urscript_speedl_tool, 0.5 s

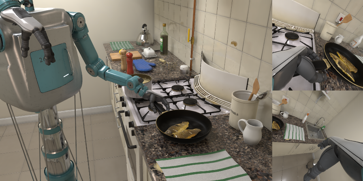R -290 195 691, 0 100 0, 84 0 -55, 96, tips 15 -12 123, 21 106 124, 4 106 125. L 109 633 1134, 19 48 -85, -92 -22 -33, 54, tips 15 -13 124, 22 -83 125, 5 -79 125. Camera 1592, -1 41 91, 100 3 0

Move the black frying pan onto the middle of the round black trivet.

speedl(in_tool([0.000, 0.000, 0.000, 0.00, 0.00, 0.00]), a=5) # right
rq_move(0) # right
set_thumb([0.000, 0.000, 0.000]) # right
set_index([0.000, 0.000, 0.000]) # right
set_middle([0.000, 0.000, 0.000]) # right
speedl(in_tool([0.051, 0.011, -0.024, 0.00, 0.00, 0.00]), a=5) # left
rq_move(120) # left
set_thumb([0.000, 0.000, 0.000]) # left
set_index([-0.001, 0.005, -0.001]) # left
set_middle([0.000, 0.000, 0.000]) # left
